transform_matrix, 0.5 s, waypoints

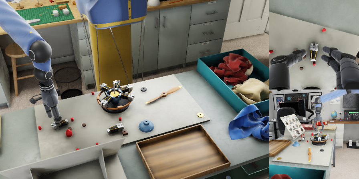R 757 -536 77, 0 0 -100, -98 -18 0, 50, tips 0 -37 176, 15 36 178, -15 35 178. Base. Camera 1808 -508 1014, -74 26 -62, 35 94 -1
matrix: 0.176 -0.984 -0.002 0.757 -0.984 -0.176 0.003 -0.536 -0.003 0.001 -1.000 0.077; gripper: 0.050; thumb: 0.000 -0.037 0.176; index: 0.015 0.036 0.178; middle: -0.015 0.035 0.178
base: 0.000 0.000 0.000

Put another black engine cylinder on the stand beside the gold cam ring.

matrix: 0.176 -0.984 -0.001 0.757 -0.984 -0.176 0.002 -0.534 -0.003 0.001 -1.000 0.044
